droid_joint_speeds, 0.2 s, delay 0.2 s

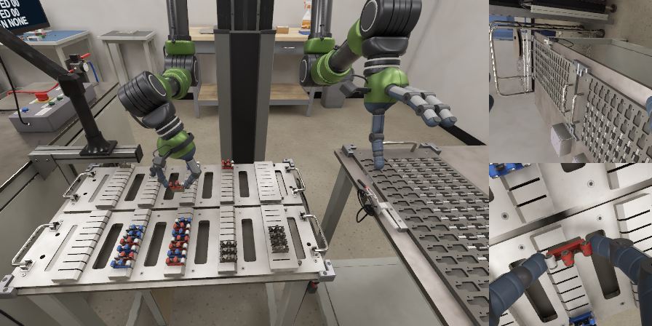R joints 4 5 99 31 -96 105, 510 -214 93, 0 -14 -99, -24 -96 14, 59, tips 0 -28 145, 12 24 150, -12 74 147. L joints 0 14 113 0 -106 0, 670 221 303, 88 0 -47, -47 0 -88, 126, tips 0 75 145, 12 -74 147, -12 -74 147. Torso joints 694. Base. Camera 987 -71 512, -79 6 -61, 6 100 2

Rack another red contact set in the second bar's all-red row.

[-0.54, -0.35, 0.37, -0.13, 0.24, 0.46, 0.56, 0.000, 0.000, 0.000, 0.000, 0.000, 0.000, 0.000, 0.000, 0.000, 0.00, 0.00, 0.00, 0.00, 0.00, 0.00, 0.00, 0.000, 0.000, 0.000, 0.000, 0.000, 0.000, 0.000, 0.000, 0.000, 0.000, 0.000, 0.000, 0.00]
